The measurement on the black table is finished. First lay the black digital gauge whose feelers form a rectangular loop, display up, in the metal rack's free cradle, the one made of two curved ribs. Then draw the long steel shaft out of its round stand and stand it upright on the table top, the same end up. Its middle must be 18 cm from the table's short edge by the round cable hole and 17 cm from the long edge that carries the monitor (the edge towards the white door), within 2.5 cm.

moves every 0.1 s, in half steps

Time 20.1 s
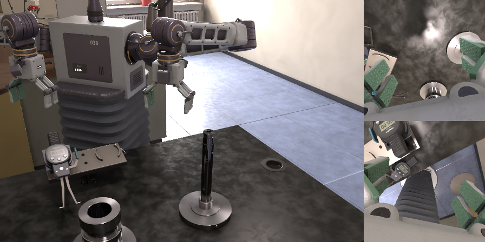C526 R389605495500600500405500531112e309562555 L491606491499600500595501469112e555568568

R498498504 L498496504500500500495
R483496510 L481504509498504499500
R458492521 L453516516497508497489
R447492527 L441518520498510495500
R453494523 L447514516497508497500
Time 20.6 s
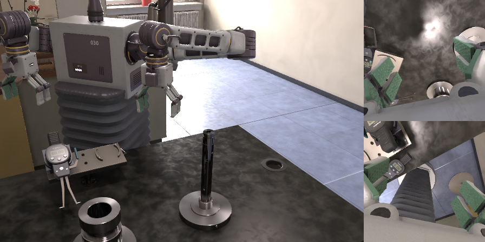C526 R381604499500600500405500531112e302563559 L482610494502600499593498463100e554574561

R461494518 L457514514499506497500
R466492518 L463514514499508497500
R467492520 L463514514499508497493
R456492524e468498527 L453516516497508497500e467580441
R444492528e460498535 L438520521497510497500e462566439
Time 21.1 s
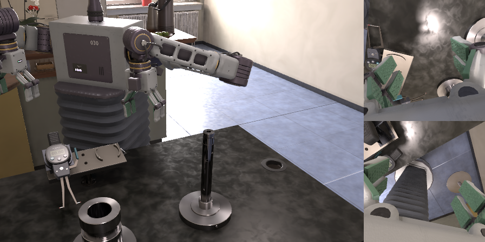C526 R371603503500600500405500531112e294563565 L471615497504600496590495457093e549593548

R436490531 L430520524498512495492e461546441
R431490533 L427522522496514494500e458528442
R431490533 L427524522496514494500e457516444
R428490534 L423528525497514497493e451514443
R425488536 L416530526495514496500e443512437
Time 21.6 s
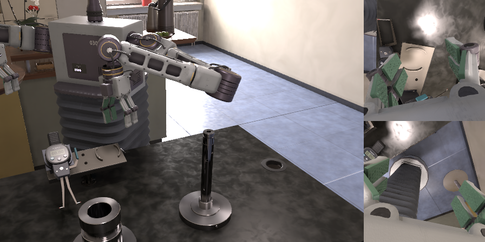C526 R351601512500600499405500530112e281565579 L450623503509599493583488446078e537601532

R429490536 L411532528496516494493e434512433
R439492530 L406532528496518494500e423512433
R458492521 L406532528495516496492e420500438
R482496512 L409534527495516496500e421484443
L413538523495518496493e418470448
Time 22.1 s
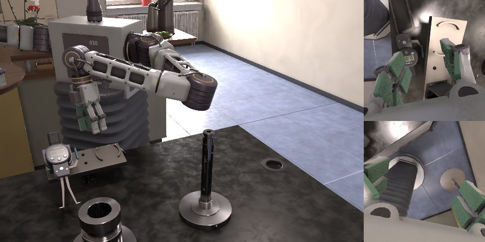C526 R340600517500600500405500530112e274567590 L425633510514598487573480434062e516601515

L418544518495518496500e422464454
L425552510495516496493e429458462
L435562504497516497500e434454471
L447558496496514498496e450472480
L460546495496510500500e462498487
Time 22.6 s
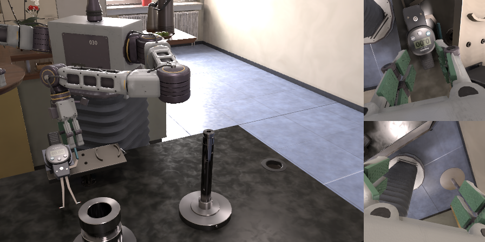C526 R340599517500600500405500530112e274566589 L406648511517597480562474426047e496591505

L477528498497506501500e475506493
L493512501
hold
hold
L502498501
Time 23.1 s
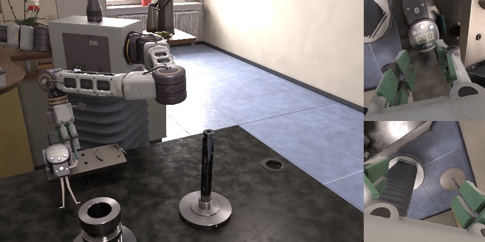C526 R340599517500600500405500530112e274566589 L404651511517596480560474425047e493592504

hold
hold
R501496503 L501496503
R503494503
hold
hold
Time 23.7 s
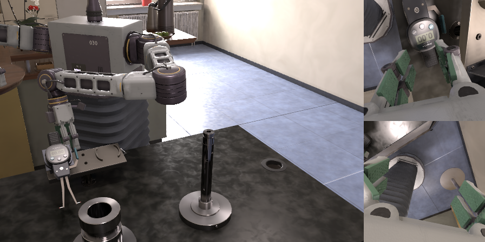C526 R340599517500600500405500530112e274566589 L404651511516597480560474425047e493592504

hold
L490512487500502500500
L482530472
L480540467
L483540468
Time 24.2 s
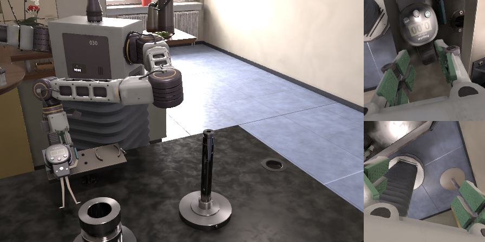C526 R340599517500600500405500530112e274566589 L401657506517597480560474424047e490594503

L492538479
L503532488
L510526493
L508520497499502502495
L504512502505506504500
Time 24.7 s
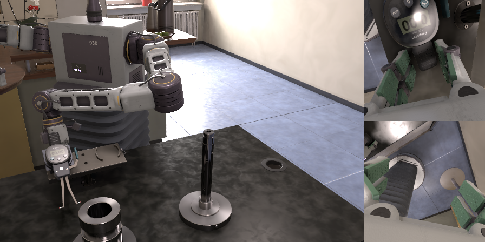C526 R340599517500600500405500530112e274566589 L400666501516597480559474424047e490598504

L499504506512512508491
L498502510517518512500
L497504512519520515500
L498504510522518514500
L499502508521514512500
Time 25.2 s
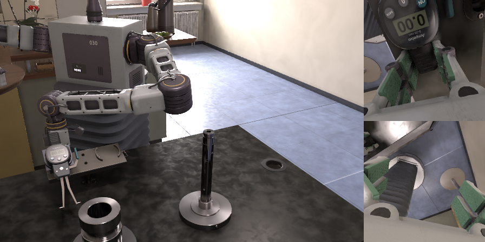C526 R340599517500600500405500530112e274566589 L399668503503600496548495412038e497600506

L498500505514508508500e514500504
hold
hold
L501498503500500500462
hold
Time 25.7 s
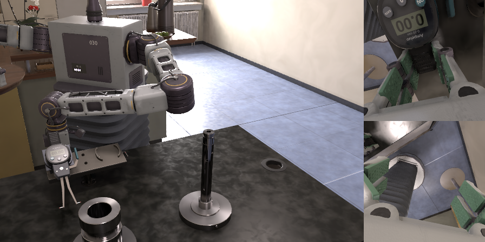C526 R340599517500600500405500530112e274566589 L399668504500600500545500411034e499600507

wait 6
L503498503
hold
L503498503
hold
hold
L506482505
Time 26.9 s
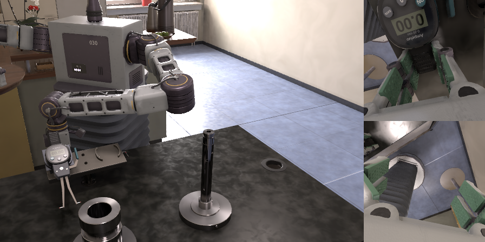C526 R340599517500600500405500530112e274566589 L399668504500600500545500411034e499600507

L511466509
L514460508
L512464508
L506476505
hold
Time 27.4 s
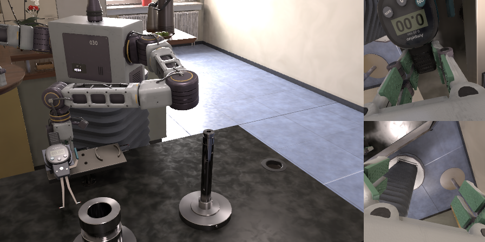C526 R340599517500600500405500530112e274566589 L402660505499600500545500411034e503597507

hold
hold
L501496503501500498500
L514494513503506499500
L539492531504516502500
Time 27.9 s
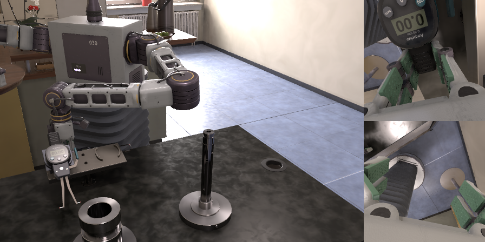C526 R340599517500600500405500530112e274566589 L404660507499600501542501409034e504597508

L563490546507522503500
L578490557511528505500
L582490561512532508500
L583488559510532507500e583488559
L585480551511530505500e583478565
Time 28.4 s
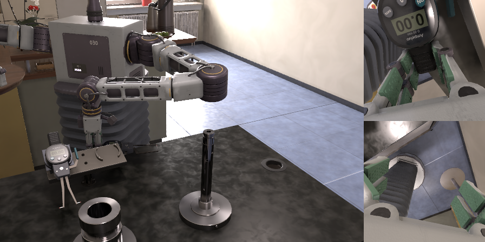C526 R340599517500600500405500530112e274566590 L423659520494599508518509402034e527596521

L584468538509530504500
L583454520507528503500
L581438501505524502500
L572436491505522502500
L562442484503526503500
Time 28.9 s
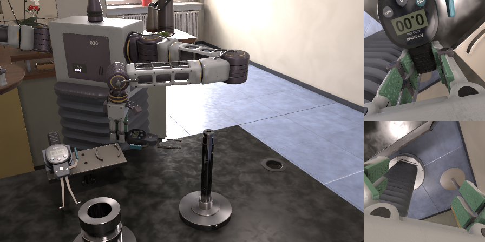C526 R340599517500600500405500531112e274566589 L447645524491598516490515402034e547589543

L548454482501530503500
L532468482498534504500
L522478481498536504500
L514484482498536504500
L513488486498536505500
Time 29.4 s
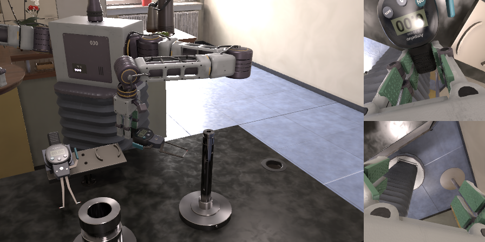C526 R340599517500600500405500530112e274566589 L454639518492598518457513410034e550587550

L512490488496536505500
L510490487496534505500
L508490486496534505500
L508490486496534505500
L508492488496536505500
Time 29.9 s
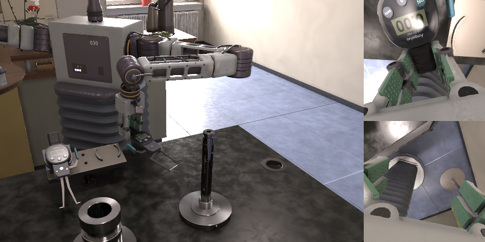C526 R340599517500600500405500530112e274566589 L457638514491598517429506430034e551587551

L508492488496536505500
R498498504 L508492486496534505500
L508492488497530503500
L506492492497526503500
L503494497497518503500
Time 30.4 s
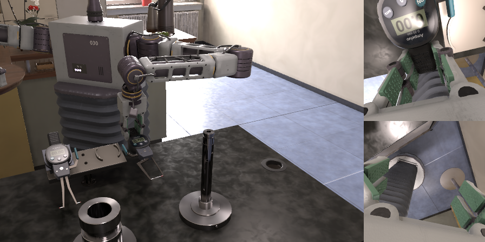C526 R340599517500600500405500530112e274566589 L459637510492598518412501452034e551587551

hold
L499494502
L499494502
hold
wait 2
L497494503
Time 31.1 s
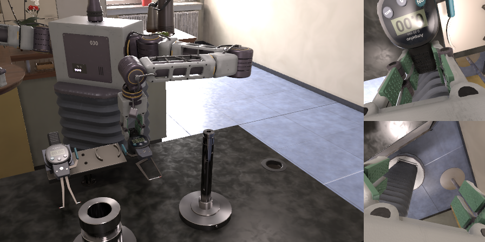C526 R340599517500600500405500531112e274566589 L460637510492598517411500454034e551587551

hold
L497496503
L498496504
hold
L495494502
L472494503
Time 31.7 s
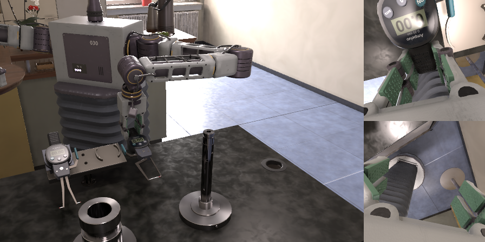C526 R340599517500600500405500530112e274566589 L459637510492598517411501454034e551587550

L446494502
L432494500e460500432
L428492500e456498432
L427492502497502501500e453498433
L432498505
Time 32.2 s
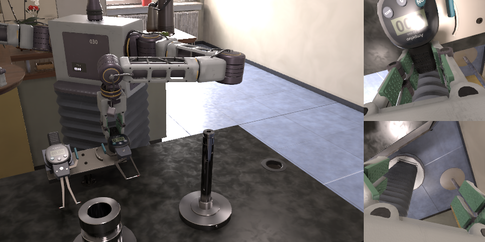C526 R340599517500600500405500530112e274566589 L443636510492598518411501455034e540587534

L449504506
L469512506
L486518507
L495518506
L499516506
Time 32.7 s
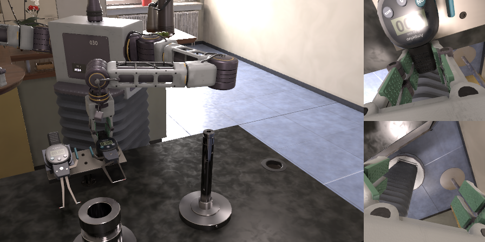C526 R340599517500600500405500530112e274566589 L433640511492598517411500455034e535589528

L500514504
L498506504
hold
hold
L499498502500500500522
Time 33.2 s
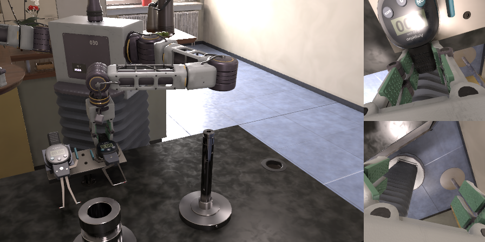C526 R340599517500600500405500531112e274566589 L433643511492598517411500455034e535590528

hold
hold
hold
L501492503
L503468499
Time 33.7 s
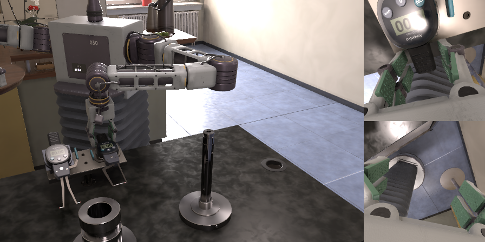C526 R340599517500600500405500530112e274566589 L433643511492598517411500455056e535590528

L506442492
L513422486496500498500
L525414483493500497504
L547422477485502493500
L568436471480504491507
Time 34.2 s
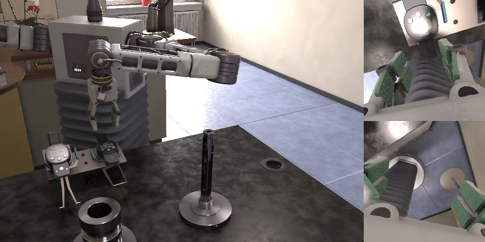C526 R340599517500600500405500530112e274566589 L440623506494599511410499455060e537585531

L583446467475504487500
L589452467472504485504
L590454466472504485500
L590454466472504485503
L588454465470504484500
